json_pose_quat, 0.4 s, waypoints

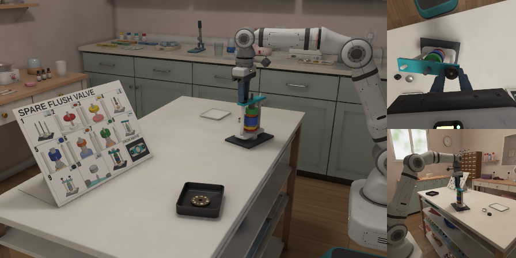R 597 41 188, -1 -1 -100, 19 98 -1, 29. Base. Camera 261 1426 597, 34 -87 -35, -93 -36 0
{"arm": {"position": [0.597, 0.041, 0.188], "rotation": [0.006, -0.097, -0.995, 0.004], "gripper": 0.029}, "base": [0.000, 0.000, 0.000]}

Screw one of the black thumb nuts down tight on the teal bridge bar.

{"arm": {"position": [0.597, 0.040, 0.187], "rotation": [0.007, -0.412, -0.911, 0.002], "gripper": 0.023}, "base": [0.000, 0.000, -0.001]}
